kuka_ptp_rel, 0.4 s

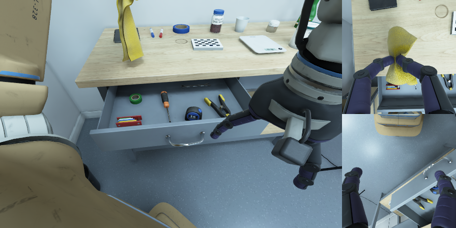R joints 139 -10 -89 87 -84 45 100, 284 12 258, 0 0 -100, 0 100 0, 126, tips 0 -74 146, 0 74 147. L joints 147 19 146 27 36 85 -45, 505 561 444, 31 31 -90, 71 -71 0, 1, tips 0 2 145, 0 -16 145. Torso joints 375. Camera 98 52 496, 53 42 -74, 62 -79 0

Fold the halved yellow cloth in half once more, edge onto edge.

L: GRIP(0.0)
